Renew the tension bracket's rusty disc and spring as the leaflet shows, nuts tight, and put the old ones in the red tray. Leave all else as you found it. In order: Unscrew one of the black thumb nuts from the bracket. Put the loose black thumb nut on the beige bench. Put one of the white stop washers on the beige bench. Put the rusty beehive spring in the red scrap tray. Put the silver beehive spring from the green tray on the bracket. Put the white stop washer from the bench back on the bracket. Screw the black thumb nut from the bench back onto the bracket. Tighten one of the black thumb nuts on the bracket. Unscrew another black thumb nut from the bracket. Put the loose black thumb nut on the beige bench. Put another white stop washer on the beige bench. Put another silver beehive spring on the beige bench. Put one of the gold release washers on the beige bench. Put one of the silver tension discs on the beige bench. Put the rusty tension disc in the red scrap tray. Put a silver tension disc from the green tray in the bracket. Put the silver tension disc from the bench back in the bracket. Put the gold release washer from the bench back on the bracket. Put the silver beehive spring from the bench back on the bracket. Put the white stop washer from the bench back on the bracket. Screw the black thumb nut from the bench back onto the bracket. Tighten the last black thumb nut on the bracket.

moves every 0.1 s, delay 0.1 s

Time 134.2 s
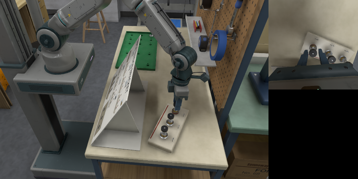C541 R544663410500600498480499402034e486557456

R500500500500535500500
R499500500500514501500
hold
hold
R500500500500499500475
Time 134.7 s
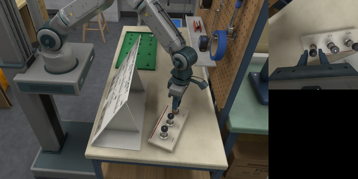C541 R544663410499600499450498413034e488558459

hold
hold
hold
R500500499500496500500
R500500500500477500500
R500500500500456500500
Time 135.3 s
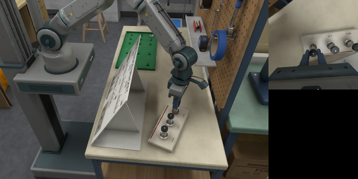C541 R544663410499600499452498412024e488558459

R500500500500444500500
R500500500500442499500
R500500500500441499500
R500500500500441500500
R500500500500442500500
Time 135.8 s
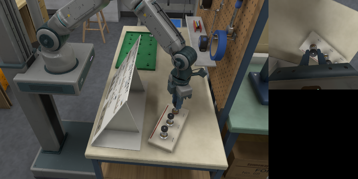C541 R544663410501600499541498409024e484555452

R500500500500442500500
R500500500500442500500
R500500500500442500500
R500500499500441500500
R500500499501441500500
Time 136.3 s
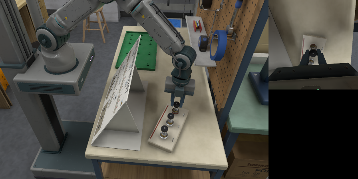C541 R544663410502600500599498490024e480554444

R500500499501442500500
R500500499500442500500e491502479
R500500499500442500500
R500500500500442500500
R500500500500441500500
